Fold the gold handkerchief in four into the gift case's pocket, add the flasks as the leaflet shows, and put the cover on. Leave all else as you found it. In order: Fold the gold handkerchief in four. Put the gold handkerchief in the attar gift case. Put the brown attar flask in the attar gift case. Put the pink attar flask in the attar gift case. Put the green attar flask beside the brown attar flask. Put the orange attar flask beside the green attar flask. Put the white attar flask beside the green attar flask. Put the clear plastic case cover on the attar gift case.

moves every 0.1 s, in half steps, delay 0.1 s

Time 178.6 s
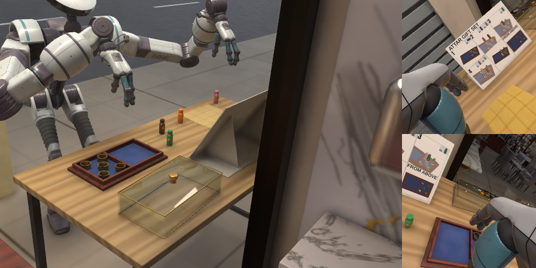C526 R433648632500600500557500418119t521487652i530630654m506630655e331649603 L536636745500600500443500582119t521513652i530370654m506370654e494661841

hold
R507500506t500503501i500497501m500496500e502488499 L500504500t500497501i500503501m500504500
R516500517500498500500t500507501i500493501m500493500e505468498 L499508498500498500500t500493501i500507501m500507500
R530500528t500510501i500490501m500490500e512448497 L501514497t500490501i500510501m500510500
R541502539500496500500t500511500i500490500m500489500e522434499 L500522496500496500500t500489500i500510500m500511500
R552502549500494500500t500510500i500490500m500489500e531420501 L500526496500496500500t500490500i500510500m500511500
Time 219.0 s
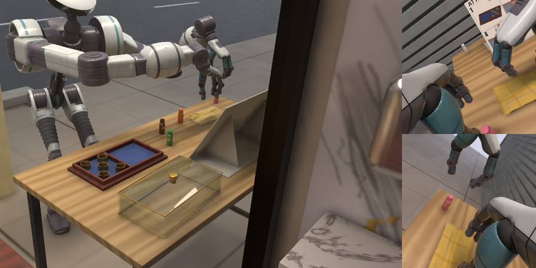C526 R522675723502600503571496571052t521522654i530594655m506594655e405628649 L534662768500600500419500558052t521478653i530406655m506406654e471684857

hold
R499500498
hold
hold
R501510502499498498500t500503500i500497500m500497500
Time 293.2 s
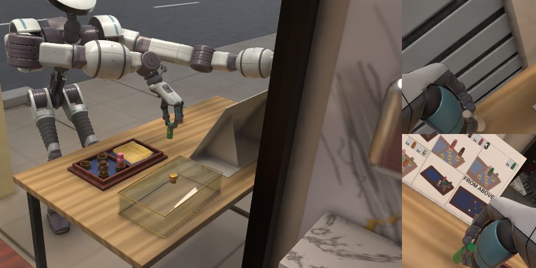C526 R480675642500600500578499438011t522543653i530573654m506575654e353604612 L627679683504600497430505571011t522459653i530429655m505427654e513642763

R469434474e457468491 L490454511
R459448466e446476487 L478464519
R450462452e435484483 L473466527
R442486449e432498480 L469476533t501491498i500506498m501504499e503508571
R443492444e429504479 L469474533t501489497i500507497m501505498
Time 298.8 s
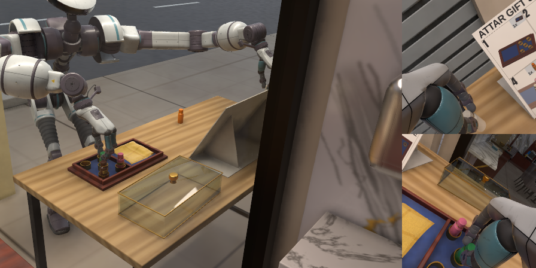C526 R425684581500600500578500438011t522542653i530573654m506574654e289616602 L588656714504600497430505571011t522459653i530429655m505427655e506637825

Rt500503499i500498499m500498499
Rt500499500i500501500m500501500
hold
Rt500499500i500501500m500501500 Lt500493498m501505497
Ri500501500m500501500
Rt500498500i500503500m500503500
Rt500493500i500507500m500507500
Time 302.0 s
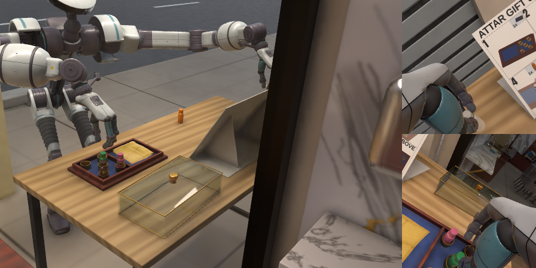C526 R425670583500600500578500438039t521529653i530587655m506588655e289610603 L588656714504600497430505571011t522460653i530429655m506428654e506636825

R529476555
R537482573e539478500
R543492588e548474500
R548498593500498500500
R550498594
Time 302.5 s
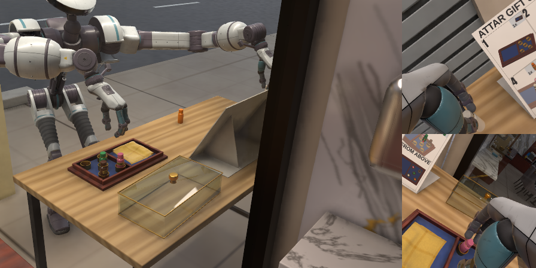C526 R434666600500600500578499438043t521527653i530589655m506590655e300605603 L588656714504600497430505571011t522460653i530429655m506428654e506637825

R550500594500496500500e566486501
R553498595e572480505
R556498596500496500500e578482507
R556500596501496502500e583486509
R554500597500496500500e582488512
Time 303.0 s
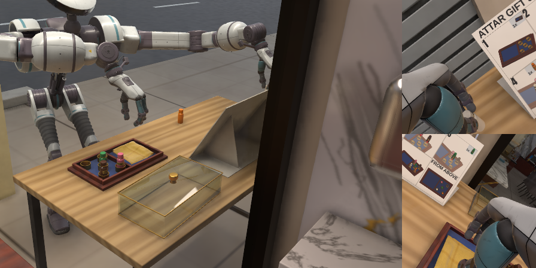C526 R448666625500600499580499440043t521527653i530589655m506590655e319601604 L588656714504600497430505571011t522460653i530429655m506428654e506637825

R551504596500496500500e582486516
R549506596500494500500e581488519
R549500596500494500500e582488523
R549500596502494499500e584490526
R550502594e583490529
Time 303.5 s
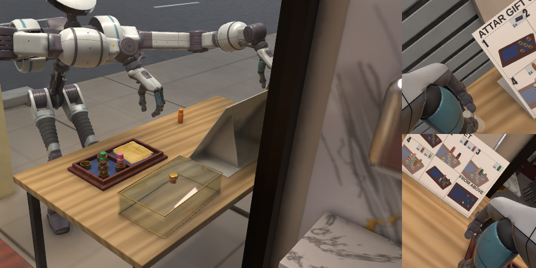C526 R462666650500600499583500444043t521527653i530589655m506590655e341598610 L588656714504600497430505571011t522460653i530429655m506428654e506637825

R550502594500496500500
R550502594500496500500
R552500593500496500500e584494542
R551500591500496500500e584492546
R552504593499496498500e583496549
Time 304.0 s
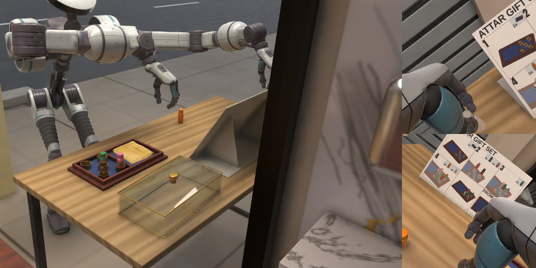C526 R475667675500600500584500447043t521527653i530589655m506590655e364596620 L588656714504600497430505571011t522460653i530429655m506428654e506637825

R552512593501496497500e582502551 Lt501491498i499505498m500503499
R548526584e574512548
R542528571500498500500
R531526554500498500500e550534528
R521516539e533548511
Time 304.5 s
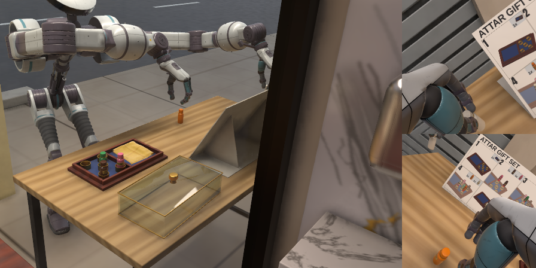C526 R488672696499600500586500449043t521527653i530589655m506590655e382600632 L588657714504600497430505571011t522459653i529429654m506427654e506637825

R509512520e519542503 Le499494503
Re506518499
hold
hold
hold
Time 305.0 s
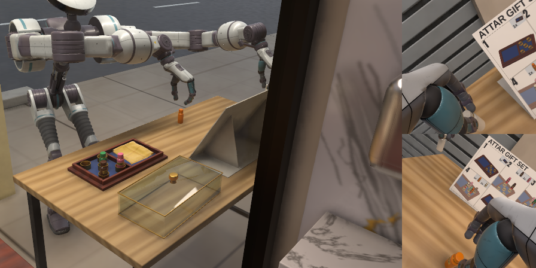C526 R490673700500600500586500449043t521527653i530589655m506590655e385605632 L588656714504600497430505571011t522459653i529429654m506427654e506636825

R500500500
R500502500t500503500i500497500m500497500
R500510500t501505499i500497499m500498499e502520495
R500518500t500501500i500498500m500499500e503540492
R499526498t500501500i500498500m500499500e502546490 Lt500492498e501504497
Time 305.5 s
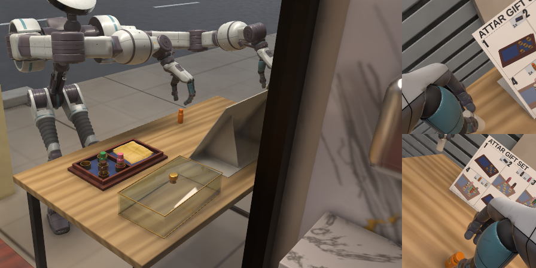C526 R490675700500600500586500449037t521530653i530587654m506588654e385609631 L588656715504600497430505571011t522459653i529429654m506427654e506636825

R499528498t500505500i500496500m500498500e500542491
R498530501t500499500i500499500m500499500e504546494
R499528503t500499500i500501500m500499500e505544498
R499532503e503546497
R501528502e501538497
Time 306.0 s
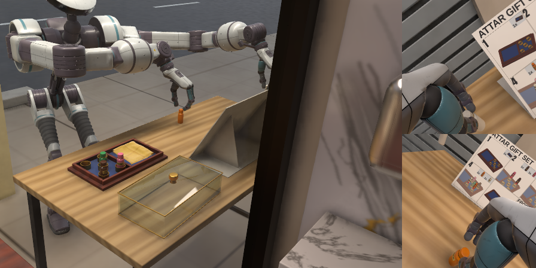C526 R490682700500600500586500449036t521530653i530585655m506586655e386620630 L588656714504600497430505571011t522459653i529429654m506427654e506636825

R500526500e501528497
R500518500
hold
hold
hold
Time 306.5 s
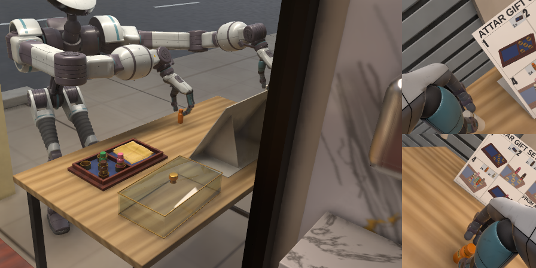C526 R490687700500600500586500449036t521530653i530586655m506586655e386624630 L588656714504600497430505571011t522459653i529429654m506427654e506637825

hold
Rt500502500i500497500m500497500
Rt500504500i500495500m500495500
Rt500504500i500495500m500495500
Rt500504500i500495500m500495500
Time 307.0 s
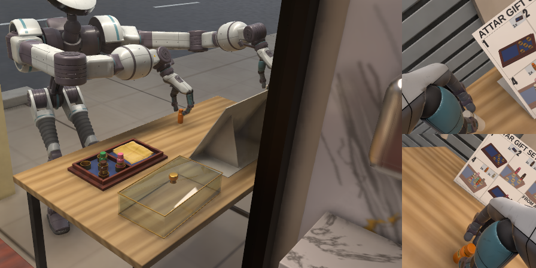C526 R490687700500600500586500449029t521533653i530582655m506582655e386624630 L588656714504600497430505571011t522459653i529429654m506427654e506637825

Rt500504500i500495500m500495500
Ri500495500m500495500
Rt500503500i500495500m500495500
Rt500504500i500495500m500495500
Rt500504500i500494500m500495500
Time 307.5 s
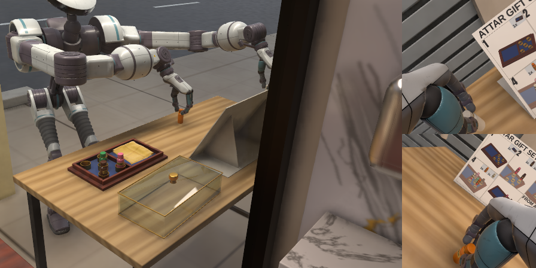C526 R490687700500600500586500449017t522538653i530574655m506574655e386624630 L588656714504600497430505571011t522459653i529429654m506427654e506637825

Rt500504500i500494500m500494500
Rt500501500i500498500m500499500
Rt500506498i500497498m500499498
Rt501511497i499495497m500498498
Rt501512496i499493497m500497498
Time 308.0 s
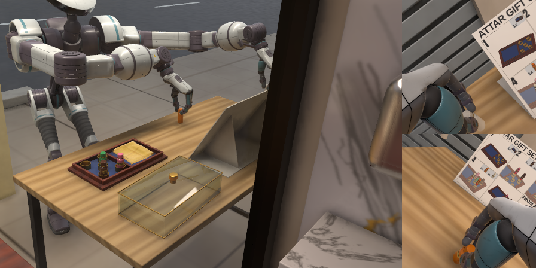C526 R490687700500600500586500449012t521539653i530571654m505572654e386624630 L588656714504600497430505571011t522459653i529429654m506427654e506637825

Rt501509498i500494498
Rt501507499i500495499
hold
Rt501507498
hold
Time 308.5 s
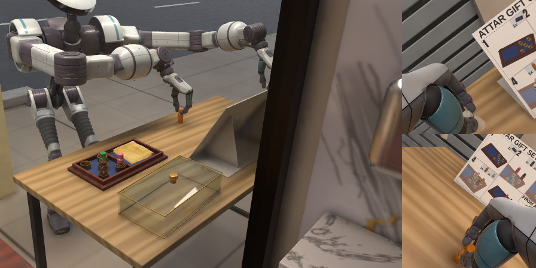C526 R490687700500600500586500449012t521540653i530571655m505572654e386624630 L588656714504600497430505571011t522459653i529429654m506427654e506637825

hold
hold
hold
Lt499492498i500504499
hold
hold
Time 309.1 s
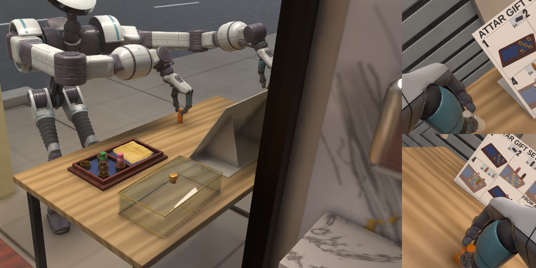C526 R490687700500600500586500449012t521540653i530571655m505572654e386624630 L588656714504600497430505571011t522459653i529429654m506427654e506637825

hold
R498486501 L492500497
R498470501 L484500494
R499450498 L473500488500502500500
R497436493e492464497 L463500481
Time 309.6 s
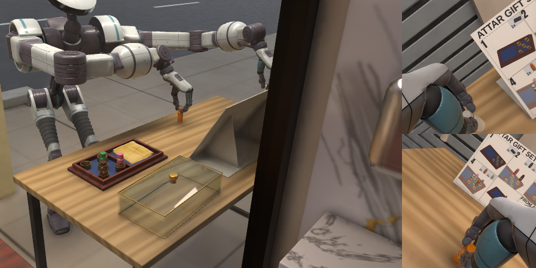C526 R490683700500600500586500449012t521540653i530571655m505572654e386622629 L586656714504600497430505571011t521459653i530429655m505427655e506637826

R485430476e476458485 L456500476500502500500
R472434456e456464469 L452500475500502500500
R459446437500502500500e440472459 L449498474500502500500
R452458427e435480457 L448498473500502500500
R449476424500504500500e429492453 L449500470501502502500
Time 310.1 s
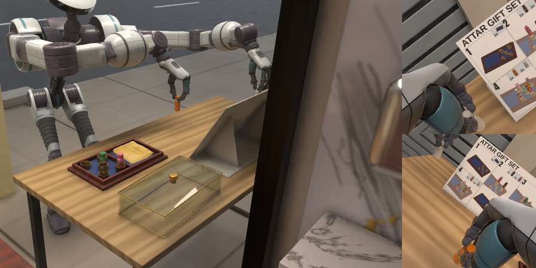C526 R483667690501600500586499448012t522540653i530571655m505572654e374613622 L574656707504600496432506573011t521459653i530429655m505427655e505635827

R448488422e424500453 L451504469501504502500
R449490420501504502500e421498456 L454500466t500491497i500505498m501504498
R448490418501504502500t500507498m501497499e421498461 L452500466t500492498m501504499
R447492421500504500500e420502463 L450498467
R448496422500504500500e422506467 L450500467501502502500i500504499
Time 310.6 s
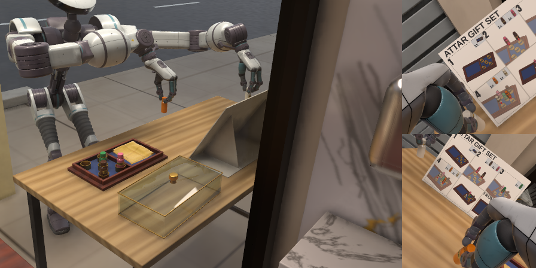C526 R469663669501600500584499446012t521540653i530571655m506572654e353614610 L561657699504600497433505574011t521459653i530429654m506427655e506637824

R449494424501504502500e421504469 L452498466
R447498425501504502500e421504474 L452500466500502500500
R444496424498504501500 L452498465
R444494424498504501500 L450496467500502500500
R444498424501506502500 L451502469501502502500
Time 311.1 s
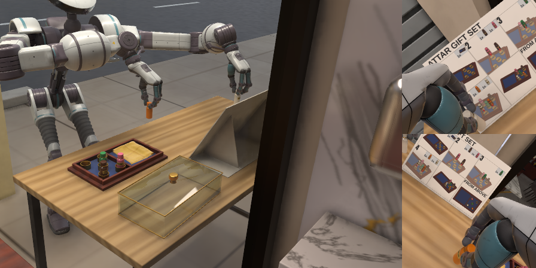C526 R455662649501600499582499443012t521540653i530571655m506572654e332616603 L548656690504600496434505575011t521459653i530429655m506427655e508639819

R446496423e417506484 L455500467
R446496423500504500500e416502489 L455502467500502500500
R446496423500506500500e420504492 L452502466
R446496423e421504495 L452498466500502500500
R444504424499504503500 L452502466
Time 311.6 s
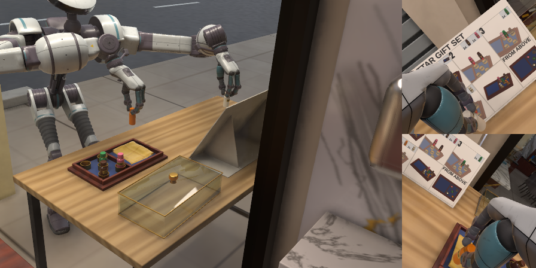C526 R441661629501600500579500439012t521540653i530571655m506572654e310617601 L536657682504600496435505576011t521459653i530429655m506427655e510642812

R445502421498504501500t501509498i500494498 L454498466
R445504420500504500500m500496499 L455500467
R445500420500504500500e425508505 L455498467500502500500
R445498421500504500500t501509498e431502507 L452498466e507506462
R448496422500504500500t502511497i499493497e436506509 L452498466
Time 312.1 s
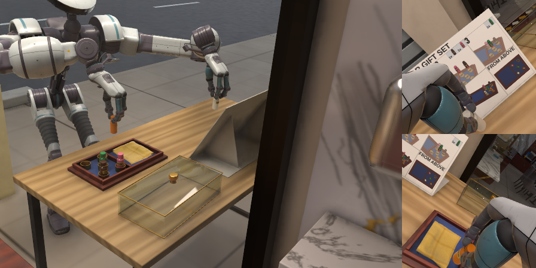C526 R426662608500600500577500437011t521540653i530571655m506572655e291620602 L523656673504600496436505577011t521459653i530429655m506427655e512645802

R449500420500504500500m500496498e439508510 L452496466
R451516423500504500500e445514509 L452502466501502502500
R457530427e451520508 L453502468t501492498m500505498
R466540438500502500500e464522507 L460500469
R474540450t501509498i500494498 L466498472
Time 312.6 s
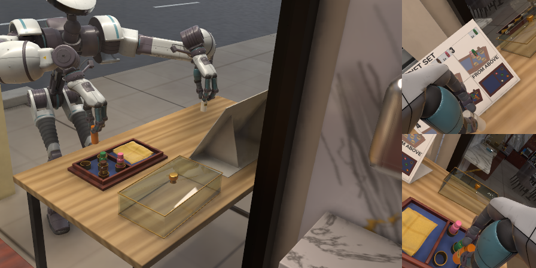C526 R414666589500600500576500435011t522540653i530571654m505572655e277624604 L511656665503600496437505577011t522459653i530429655m506427655e513647791

R478536466t501510497i500493497 L473500479
R485526476498502501500t501507498i500495499m501497499 L481500487
R493514488 L490498493
hold
R500500500
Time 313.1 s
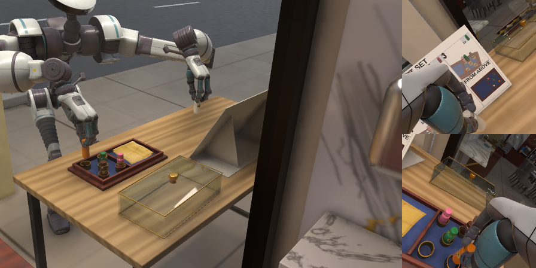C526 R409673582500600500575500434011t522540653i530571655m506572655e274627605 L506656660503600497437505577011t522459653i530429655m506427655e514648786

hold
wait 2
R500502500
R497506499
R497510499
R497510499
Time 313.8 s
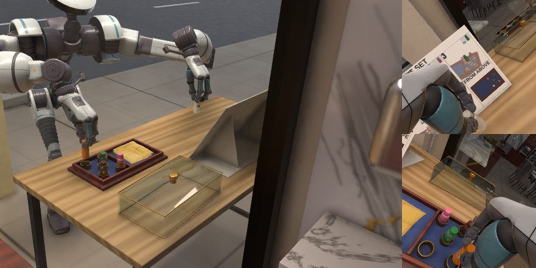C526 R409673581500600499575500434011t522540653i530571655m506572655e274628605 L506656661503600496437505577011t522459653i530429655m506427655e514648786

R499512498
R499512498
R500512500
R498512501
R499512503
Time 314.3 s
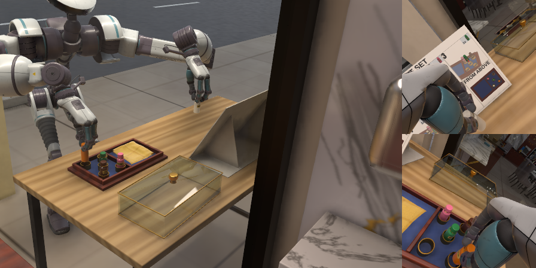C526 R409677581500600500575500434011t522540653i530571655m506572655e274629605 L506656660503600496437505577011t522459653i530429655m506427655e514648786

R501512502
R502510499
R500512500
R498512501
R498512501e498500501
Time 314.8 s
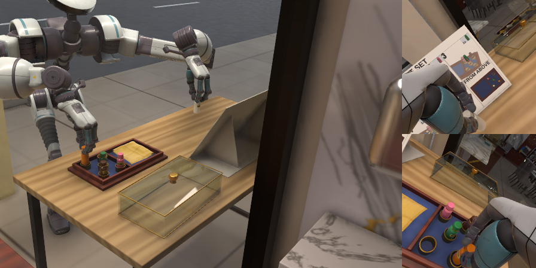C526 R409680581500600499575500434011t522540653i530571655m506572655e273631605 L506656660503600496437505577011t522459653i530429655m506427655e514648786

R500510500e498498501
R500510500e498500501
R500512500
R500510500
R500510500
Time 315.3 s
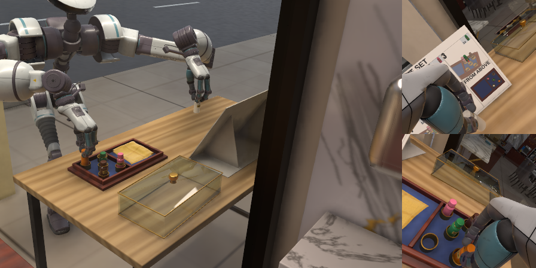C526 R409683581500600500575500434011t522540653i530571655m506572655e273631605 L506656661503600496437505577011t522459653i530429655m506427655e513647786

R500510500
R500508500
R500500500t501508498
Ri499495498
R500500500
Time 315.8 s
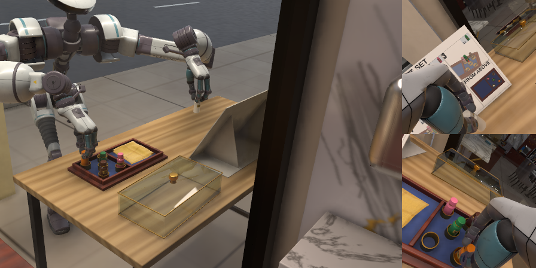C526 R409684581500600499575500434011t522540653i530571655m506572655e273632605 L506656661503600496437505577011t522459653i530429655m506427655e513647786

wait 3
Rt501506499i500497499m500498499
Rt500501500i500499500m500499500
Rt500499500i500501500m500501500
hold
Rt500499500i500501500m500501500
Rt500499500i500501500m500501500
Rt500496500i500504500m500504500
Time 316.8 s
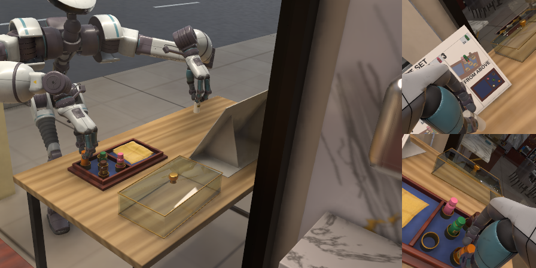C526 R409684581500600499575500434015t522538653i530573655m506574655e273632605 L506656660503600496437505577011t522459653i530429655m506427655e513647786

Rt500492500i500512500m500511500
Rt500492500
Rt500496500
hold
Rt500501500m500500499
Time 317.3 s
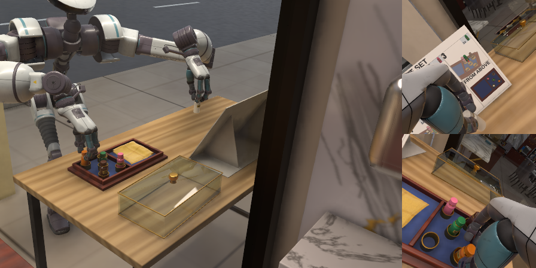C526 R409684581500600499575500434033t521531653i530585655m506584654e273632605 L506656660503600496437505577011t522459653i530429655m506427655e513647786

hold
Rt500501500
R500498500
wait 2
R500498500
R502492499
R500480500
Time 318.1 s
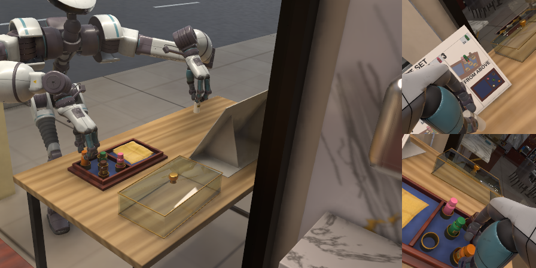C526 R409683581500600500575500434033t521531653i530585655m506584654e273631605 L506656660503600496437505577011t522459653i530429655m506427655e513647786

R500470500
R497462499
R498460501
R499462503
R501468502
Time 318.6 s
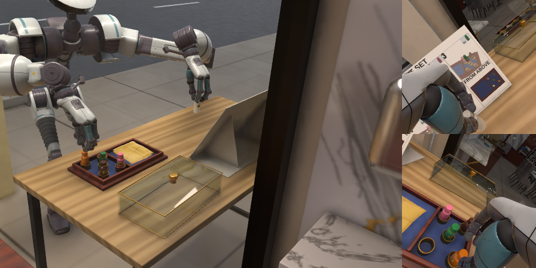C526 R409674582500600499575500434033t521531653i530585655m506584654e273628605 L506656660503600496437505577011t522459653i530429655m506427655e513647786

R500482500
hold
hold
R498496496 L488500492
R494492492e495490502 L474500485500498500500
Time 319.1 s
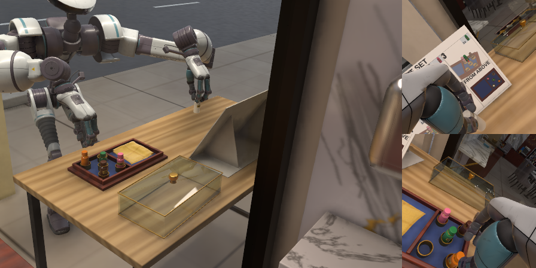C526 R409671581500600500575500434033t521531653i530585655m506584654e274628605 L505656660503600496437505577011t522459653i530429655m506427655e513648786

R488486483500498500500 L458500475
R483482477 L443500466500496500500
R480480474502498499500 L430504455
R476478471 L423502449502496499500
R473482468500498500500 L417502447502496499500t502491497m500505497
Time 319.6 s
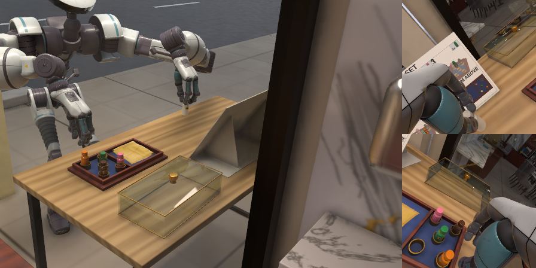C526 R404666576500600500576500435033t521531653i530585655m506584654e270626606 L490657651503600497434505575011t522459653i530429655m506427655e513650770

R472486466 L415502446500494500500t501491498e488504405
R471490465499498498500e479496507 L417504447500494500500t501490497i499505498e485500406
R471492465 L420502448500496500500t500489497i499506498m501505498e481502408
R471492465500498500500 L420504448500496500500e482484414
R472494466 L418506449500494500500e486450423
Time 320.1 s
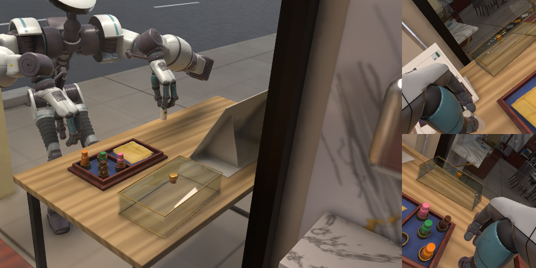C526 R397664567500600500577500436033t521531653i530585655m506584654e265625608 L468658637503600497431504572010t523459653i530429654m506428654e508650745

R472492466500498500500 L423506449500494500500e484436429
R470492467 L425508448500494500500e479438428
R469496465500498500500 L422510447500494500500e473438424
R470498467500496500500 L418510444500494500500e467440421
R470498467 L418508444500494500500e462436423
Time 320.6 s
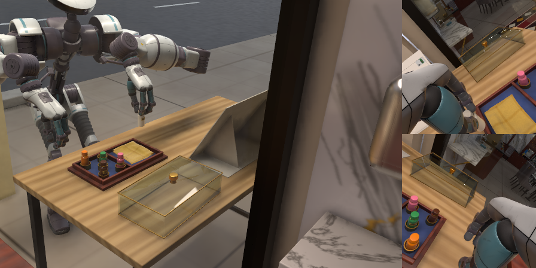C526 R389662558500600500578500438033t521531653i530585655m506584654e261626610 L447660623504600497427504568010t523459653i530429655m506428654e502633725

R470498467 L421508445500494500500e456434425
R470498467498498501500 L427508443498492501500e452442425
R468498468 L431512439498492501500e445470421
R470500467500498500500 L438518434500492500500e444496422
R472498466 L445520430500494500500e442506427
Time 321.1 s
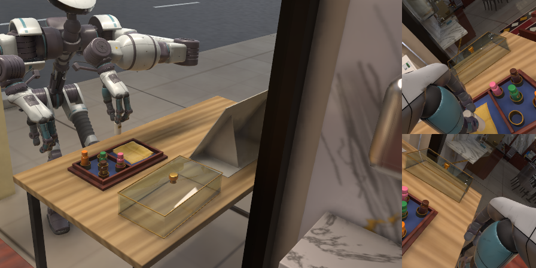C526 R381662549500600500579500439033t521531653i530585655m506584654e257626611 L428663607504600498422504562010t523459653i530429655m506428654e488622705

R472502471500498500500 L453532442e450516441
R475498474 L460536454e462518458
R481500482500498500500 L474540472e477520473
R488498488 L487532482t499489497
R493500494 L496518491498500501500
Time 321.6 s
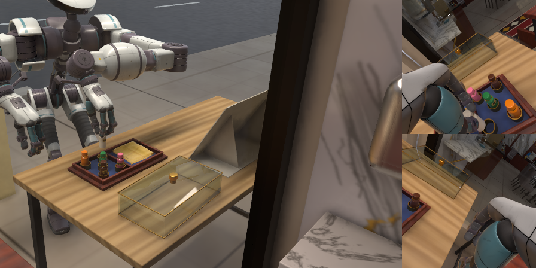C526 R375662543500600500580500441033t521531653i530585655m506584654e255627612 L419672596504600498421504561010t523459653i530429654m506428654e479627694

Lt498493498i500504499m500504498
L501500502
L501500502
hold
L499502498
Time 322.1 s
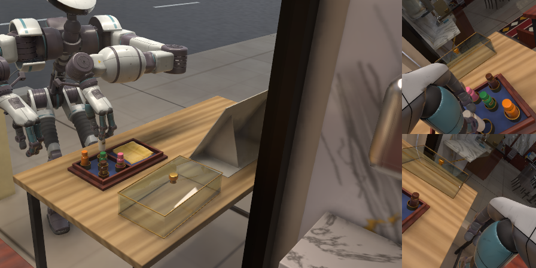C526 R375662543500600500580500440033t521531653i530585655m506584654e255627612 L419673596504600498421504561010t522459653i530429655m506428654e479627694

L500504500
L500506500
L502508499
L501510497
L501510497
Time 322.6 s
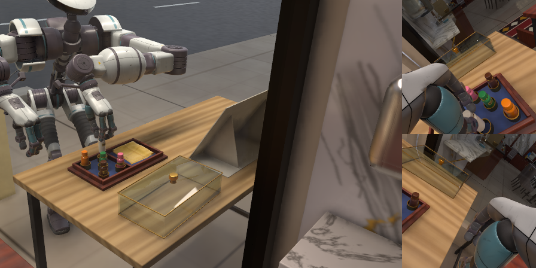C526 R375662543500600500580500441033t521531653i530585655m506584654e255627612 L419675596504600498421504561010t522459653i530429655m506428654e479628694

L501512497
L500512500
L501512502
L501512502
L500512500
